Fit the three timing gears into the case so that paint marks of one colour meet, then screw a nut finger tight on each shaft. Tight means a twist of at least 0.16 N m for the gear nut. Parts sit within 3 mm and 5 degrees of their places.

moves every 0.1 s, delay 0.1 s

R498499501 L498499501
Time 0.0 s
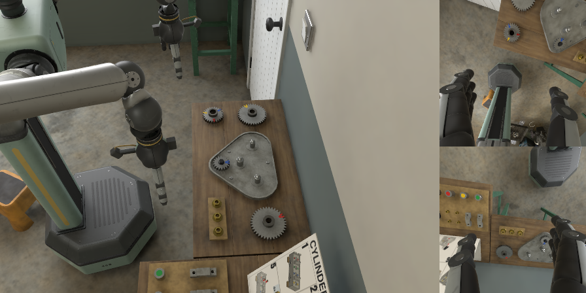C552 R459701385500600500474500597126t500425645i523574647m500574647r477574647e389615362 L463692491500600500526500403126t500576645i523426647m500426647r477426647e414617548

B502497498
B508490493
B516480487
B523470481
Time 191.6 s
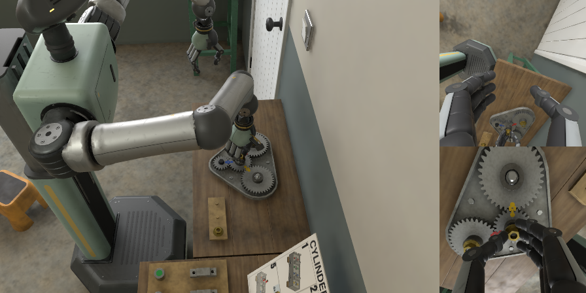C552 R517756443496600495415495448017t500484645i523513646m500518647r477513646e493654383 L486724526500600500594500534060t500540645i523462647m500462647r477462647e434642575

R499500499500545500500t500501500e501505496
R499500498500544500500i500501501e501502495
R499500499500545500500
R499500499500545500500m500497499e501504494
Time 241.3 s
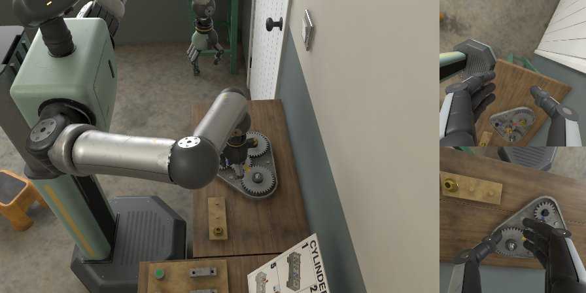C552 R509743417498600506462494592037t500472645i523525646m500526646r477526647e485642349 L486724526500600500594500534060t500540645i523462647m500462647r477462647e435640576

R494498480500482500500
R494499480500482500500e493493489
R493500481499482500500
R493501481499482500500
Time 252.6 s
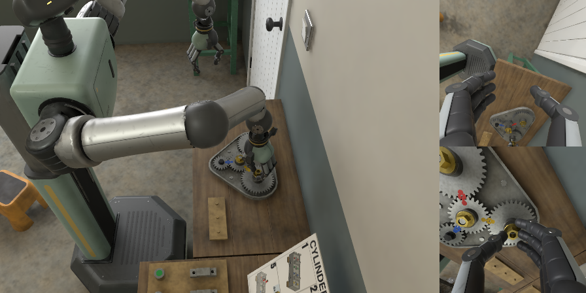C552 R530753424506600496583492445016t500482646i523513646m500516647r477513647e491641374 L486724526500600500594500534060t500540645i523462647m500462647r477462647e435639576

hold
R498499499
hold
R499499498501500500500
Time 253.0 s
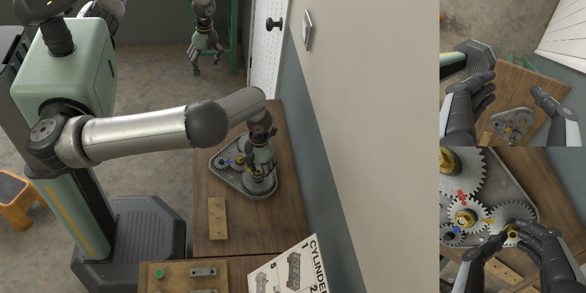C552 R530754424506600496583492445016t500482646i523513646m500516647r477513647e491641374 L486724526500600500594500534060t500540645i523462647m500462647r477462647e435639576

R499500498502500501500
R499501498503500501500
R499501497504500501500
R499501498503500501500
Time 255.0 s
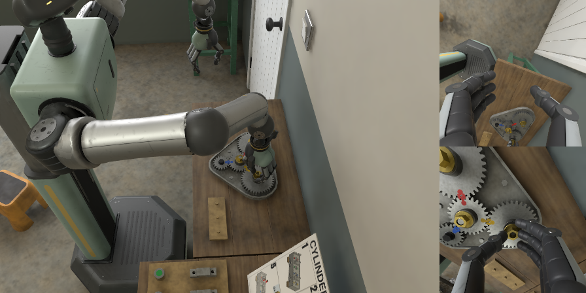C552 R530755424504600501583497445016t500482646i523513646m500516647r477513647e491643371 L486724526500600500594500534060t500540645i523462647m500462647r477462647e435639576

R499501499500507500500
R499501499500510500500
R499500499501513500500
R499499499501515500500
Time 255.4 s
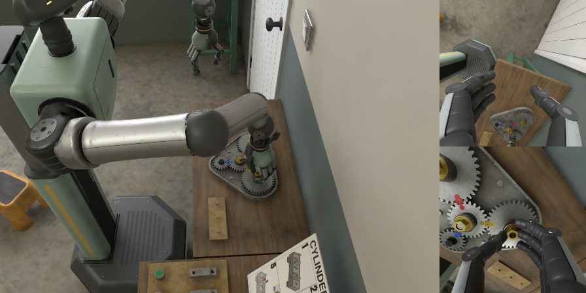C552 R530756424504600500575497433016t500482646i523513646m500516647r477513647e491644370 L486724526500600500594500534060t500540645i523462647m500462647r477462647e435639576

R499500499500518500500
R499500499500521500500
R499499500500523500500
R499500500500526500500
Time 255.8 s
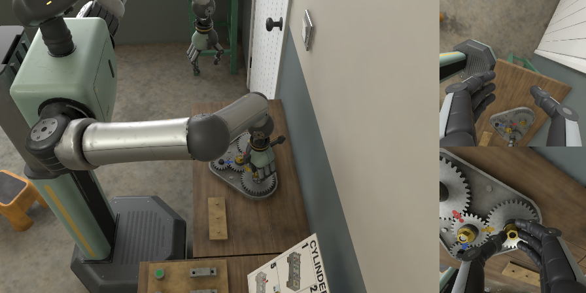C552 R530756424504600499551497414017t500482646i523513646m500516647r477513647e492647370 L486724526500600500594500534060t500540645i523462647m500462647r477462647e435639576

R499500500500528500500
R499500500500532500500
R499500500500534500500
R499499500500536500500e501508503
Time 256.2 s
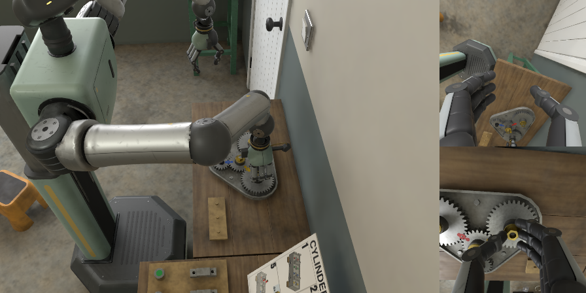C552 R530756424503600497506497400017t500482646i523513646m500517647r477513647e493650369 L486724526500600500594500534060t500540645i523462647m500462647r477462647e435639576

R499499500500539500500
R499500500500542499500
R500500499500544499500
R500500499500544500500e502504506
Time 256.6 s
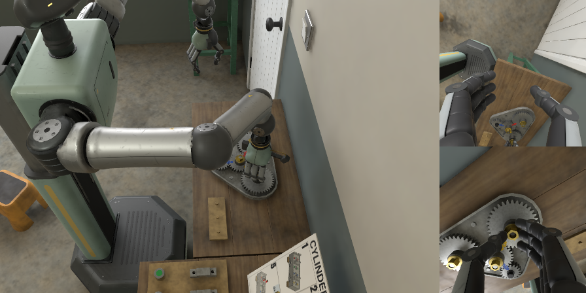C552 R530756424501600496446497416017t500482646i523513646m500517647r477513647e493655369 L486724526500600500594500534060t500540645i523462647m500462647r477462647e435640576

R500501499500544500500
R499501500500545500500e500500506
R499500499500545500500
R499500499500544500500e501506502
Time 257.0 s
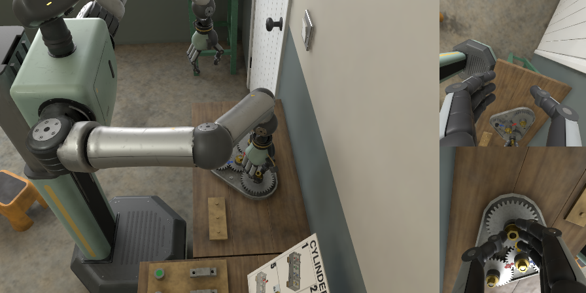C552 R531756425499600496405497468017t500482646i523513646m500517647r477513647e493655371 L486724526500600500594500534060t500540645i523462647m500462647r477462647e435641576

R500500499500545500500e501501502
R500500499500544500500
R499500499500545500500e500503500
R499500499500545500500e500500500
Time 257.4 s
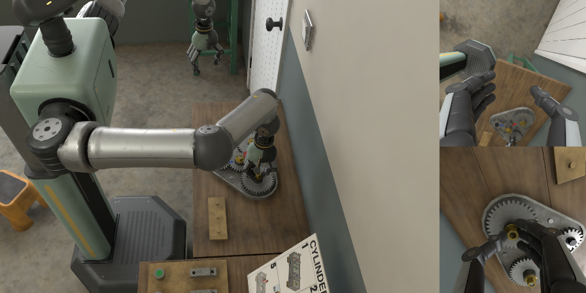C552 R531756424496600498406497535017t500482646i523513646m500517647r477513647e493656371 L486724526500600500594500534060t500540645i523462647m500462647r477462647e435640576

R500500499500544500500
R500500499500544499500e500502498
R499500499500544499500
R499500499500545500500e500501497
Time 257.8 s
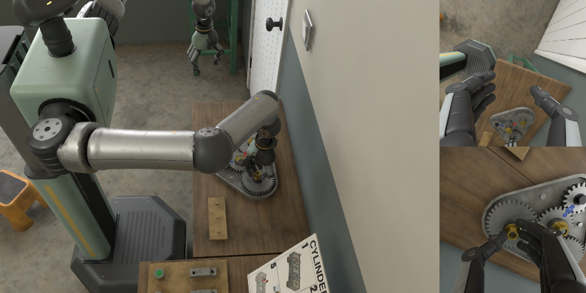C552 R531756424496600500449498586018t500482646i523513646m500517647r477513647e493657369 L486724526500600500594500534060t500540645i523462647m500462647r477462647e435640576

R499500498500545500500e499500496
R499500498500544500500e499502495
R499500498500545500500e500502495
R499500498500545500500
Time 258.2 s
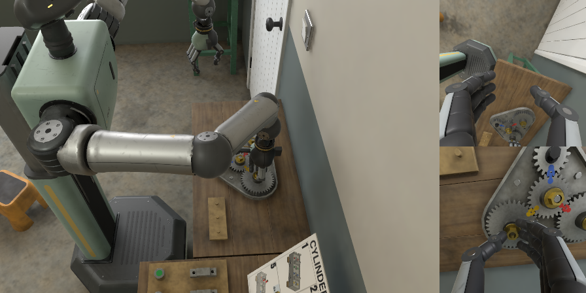C552 R531756424497600502505498600018t500482646i523513646m500517647r477513647e493657367 L486724526500600500594500534060t500540645i523462647m500462647r477462647e435641576

R499500498500545500500e500503496
R498500499500545500500e499501496
R498500499500545499500
R499500499500543500500e500502498
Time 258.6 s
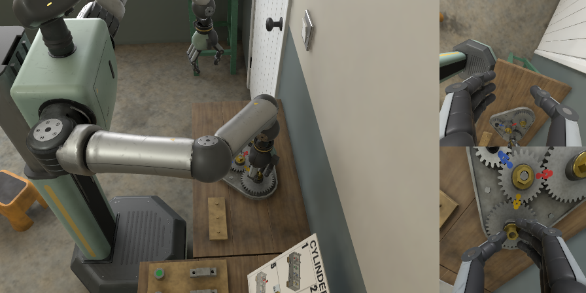C552 R531756424500600504573497568018t500481646i523513646m500517647r477513647e492659364 L486724526500600500594500534060t500540645i523462647m500462647r477462647e435641576

R499500499500540500500e500498501
R499500500500535500500
R498499500500529500500
R499499500500521500500
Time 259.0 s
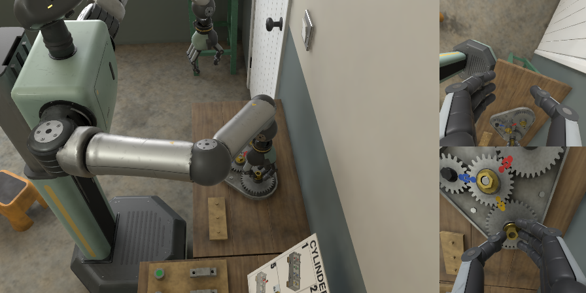C552 R531756423502600503598498522018t500481646i523513646m500517647r477513647e492660363 L486724526500600500594500534060t500540645i523462647m500462647r477462647e435641576

R499500500501514500500
R499499500501508499500
hold
R499499500500500500500
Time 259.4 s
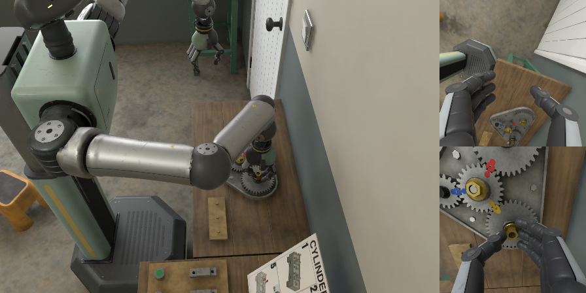C552 R531756424503600503600497508018t500481646i523513646m500517647r477513647e492661362 L486724526500600500594500534060t500540645i523462647m500462647r477462647e435641576

hold
Rt500502499m500498500
Rt500501500m500499500
Rt500499500m500501500
Ri500501500r500501500
R499500500t500499500i500502500m500501500r500502500
Rt500499500m500501500
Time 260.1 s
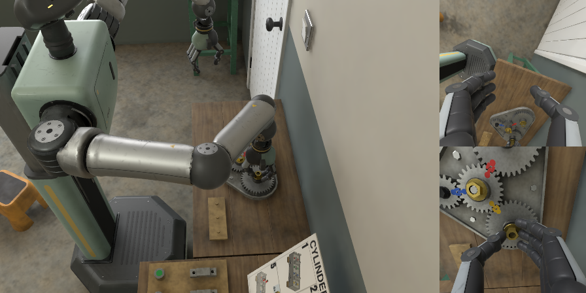C552 R531756424502600503600497508020t500480646i523514646m500518647r477514647e492661363 L486724526500600500594500534060t500540645i523462647m500462647r477462647e435641576

Rt500497500i500504500m500503500r500504500
Rt500493499i500508500m500506499r500508500
Rt500490498i500510500m500508499r500510500
Rt500493499
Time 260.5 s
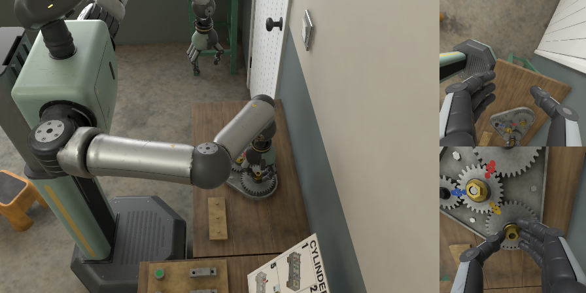C552 R531756424502600503600497508028t500476646i523519646m500521647r477519647e492661363 L486724526500600500594500534060t500540645i523462647m500462647r477462647e435641576

Rt500497499i500505500
Rm500501500
Rt500501500
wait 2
R499499499500494500500
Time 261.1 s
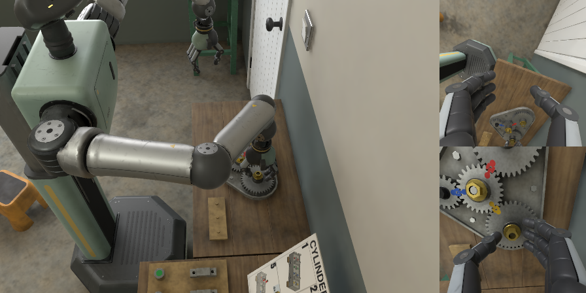C552 R531756424502600503600497508037t500472645i523526647m500526647r477525647e492661363 L486724526500600500594500534060t500540645i523462647m500462647r477462647e435641576

R499499499500487500500
R499499499500480500500
R500499499500474500500
R500500499500466499500
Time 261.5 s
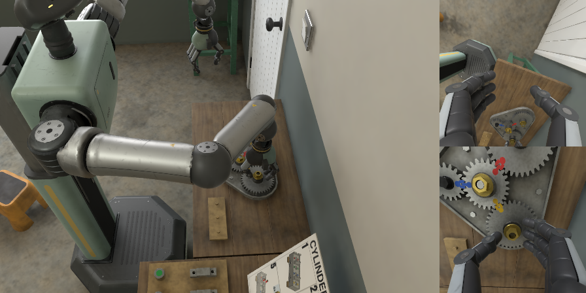C552 R531756424501600503595498531036t500472645i523526647m500526647r477525647e492659363 L486724526500600500594500534060t500540645i523462647m500462647r477462647e435641576

R499500499500458499500e500489507
R499499500500453500500
R499498500500450500500
R500499500501449500500
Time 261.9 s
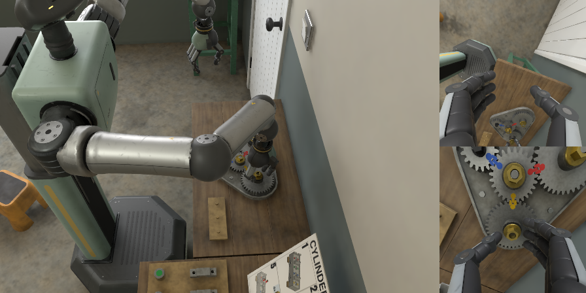C552 R531756424500600504557497582036t500472645i523526647m500526647r477525647e492655366 L486724526500600500594500534060t500540645i523462647m500462647r477462647e434641576

R500499499501449500500e500487511
R499499499500449499500
R499499500500449499500
R498500499501449500500e499488514
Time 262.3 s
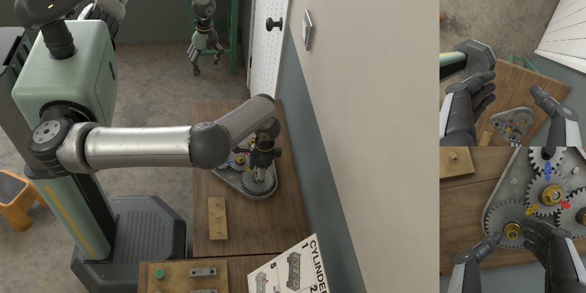C552 R531756424497600503483497598036t500472645i523526647m500526647r477525647e492649370 L486724526500600500594500534060t500540645i523462647m500462647r477462647e435641576

R499499499501449500500e499491512
R499499499500448500500
R499499500500449500500e501501508
R499499499501449500500e502505504
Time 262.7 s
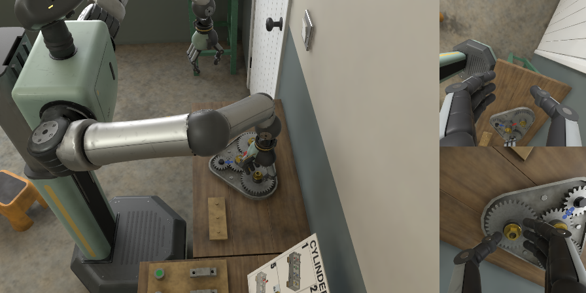C552 R531756424496600500419496558036t500472645i523526647m500526647r477525647e492646374 L486724526500600500594500534060t500540645i523462647m500462647r477462647e435641576

R498500499501448501500e501502506
R499500499500448500500e501501507
R499499500500449500500e501503505
R498499500500449500500
